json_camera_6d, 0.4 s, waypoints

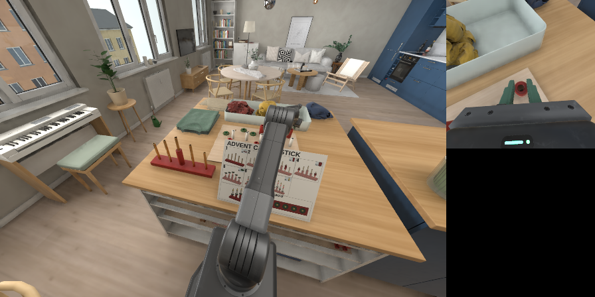R 488 -157 1053, 40 22 89, 80 39 -46, 25. Base. Head 15 40. Camera 666, 0 -76 -65
{"arm": {"position": [0.488, -0.157, 1.053], "rotation": [0.447, -0.894, 0.022, 0.799, 0.388, -0.459], "gripper": 0.025}, "base": [0.000, 0.000, 0.000], "head": [0.256, 0.700]}

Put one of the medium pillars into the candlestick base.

{"arm": {"position": [0.488, -0.158, 1.053], "rotation": [0.447, -0.894, 0.022, 0.799, 0.388, -0.459], "gripper": 0.048}, "base": [0.000, 0.000, 0.000], "head": [0.253, 0.700]}
